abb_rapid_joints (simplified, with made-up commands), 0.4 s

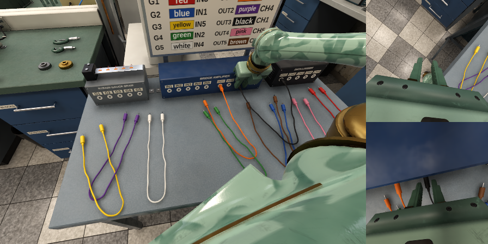R joints 81 94 -87 114 89 -74 73, 417 -516 57, 32 -15 -94, -44 -90 0, 23. L joints 76 69 -59 124 109 -111 88, 466 316 152, 33 1 -94, 1 -100 0, 23. Torso joints 306. Base. Head -35 53. Camera 140 -42 473, 49 -34 -80, -57 -82 0
T_ROB_R: MoveAbsJ [80.9,94.1,-87.2,114.0,89.0,-73.7,73.3], v10, fine, tool0;
T_ROB_R: g_MoveTo 23.2;
T_ROB_L: MoveAbsJ [75.6,68.7,-58.6,124.4,109.0,-110.9,87.7], v10, fine, tool0;
T_ROB_L: g_MoveTo 22.9;
Set_torso [305.7];
Set_base [0.0,0.0,0.0];
Set_head [-34.6,53.2];

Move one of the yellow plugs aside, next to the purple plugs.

T_ROB_R: MoveAbsJ [82.6,93.5,-82.0,121.2,93.8,-83.8,80.8], v150, fine, tool0;
T_ROB_L: MoveAbsJ [75.5,68.6,-58.6,124.2,109.0,-110.8,87.6], v10, fine, tool0;
Set_base [0.1,-0.1,0.0];
